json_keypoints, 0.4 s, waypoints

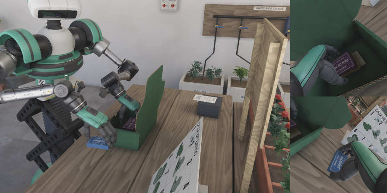R 516 -258 902, 0 0 -100, 93 38 0, 76, tips 15 6 124, 20 98 126, 4 95 125, -13 95 121, -28 95 107. L 481 -4 828, 0 0 -100, -98 -18 0, 79, tips 14 0 124, 21 -94 125, 4 -94 125, -13 -94 122, -28 -95 107. Base. Camera 1042 -828 1406, -47 79 -41, 86 51 0
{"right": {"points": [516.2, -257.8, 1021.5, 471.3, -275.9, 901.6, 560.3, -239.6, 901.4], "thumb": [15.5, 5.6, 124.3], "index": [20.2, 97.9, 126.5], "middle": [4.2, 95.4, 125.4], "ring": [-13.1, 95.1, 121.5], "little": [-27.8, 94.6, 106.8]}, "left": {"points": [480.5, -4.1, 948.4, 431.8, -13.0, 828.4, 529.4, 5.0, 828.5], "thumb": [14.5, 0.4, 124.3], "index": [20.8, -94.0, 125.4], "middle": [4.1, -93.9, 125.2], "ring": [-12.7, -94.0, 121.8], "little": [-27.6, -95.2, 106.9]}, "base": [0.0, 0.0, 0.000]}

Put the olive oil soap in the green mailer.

{"right": {"points": [516.2, -257.7, 1021.8, 478.1, -273.1, 901.9, 553.5, -242.3, 901.7], "thumb": [15.4, 23.1, 123.4], "index": [19.7, 95.8, 126.6], "middle": [4.3, 88.5, 125.3], "ring": [-12.7, 92.6, 121.8]}, "left": {"points": [477.6, 5.6, 1004.0, 429.5, -3.5, 883.7, 527.1, 14.5, 884.3], "thumb": [14.6, 0.3, 124.4], "index": [20.7, -94.2, 125.4], "middle": [4.1, -94.1, 125.2], "ring": [-12.6, -94.2, 121.8], "little": [-27.5, -95.2, 107.0]}, "base": [0.2, -0.2, 0.000]}
